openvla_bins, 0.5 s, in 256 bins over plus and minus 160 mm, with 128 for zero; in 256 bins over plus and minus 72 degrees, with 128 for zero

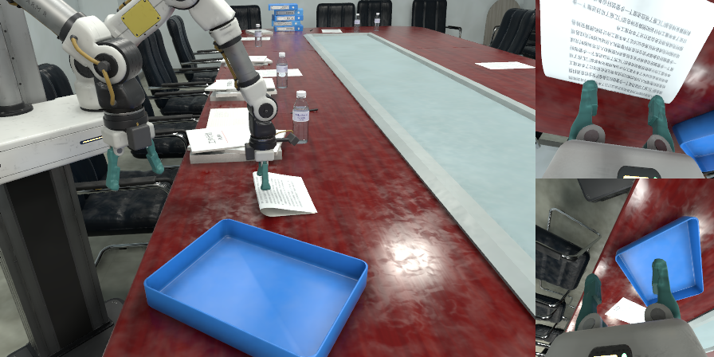R -231 -7 717, 2 90 44, 69 -33 65, 72. L -11 0 1076, 1 90 44, 13 43 -89, 72. Camera 535, -2 -90 -44

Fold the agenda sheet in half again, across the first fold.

128 128 128 128 128 128 255 128 160 137 129 129 128 255
